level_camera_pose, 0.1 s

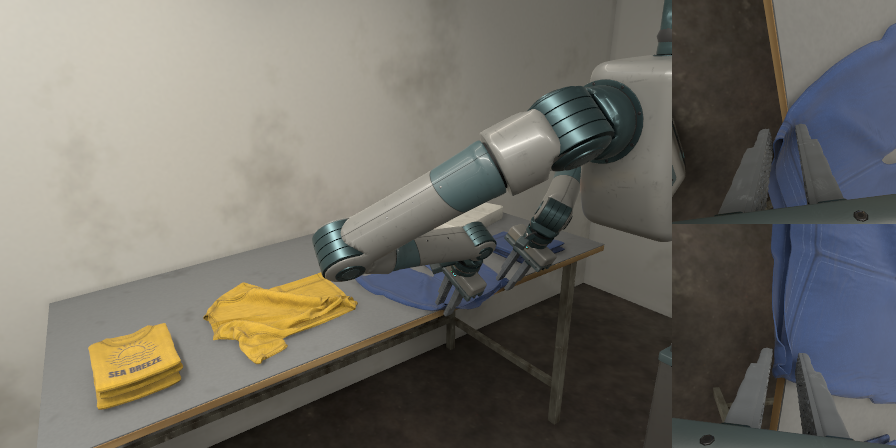R 434 642 1186, -29 88 38, -43 -47 77, 26. L 238 642 1076, -17 88 44, -43 -47 77, 26. Base. Camera 665, -3 34 94, 100 8 0
R609660547471588538457453577026 L560661519483588544457453577026 B500500500

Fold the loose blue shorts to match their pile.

R610660543472589536457455578030 L561660516484589544457454578030
